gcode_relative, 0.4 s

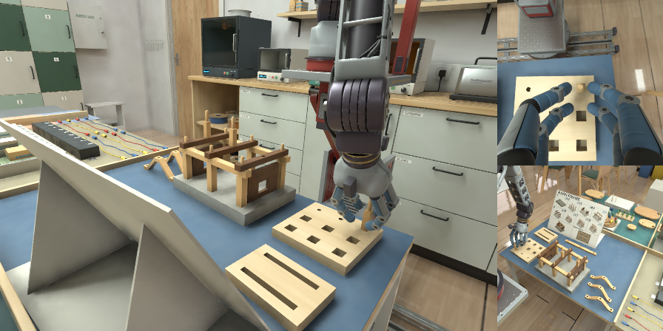R 561 309 65, -44 1 -90, 3 100 0, 23, tips 18 -19 147, 18 19 147, -18 19 146, -18 -18 146. Base. Camera 1093 470 356, -70 -62 -36, -67 74 3

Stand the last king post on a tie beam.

G91 G1 X-0.1 Y1.2 Z-8.9
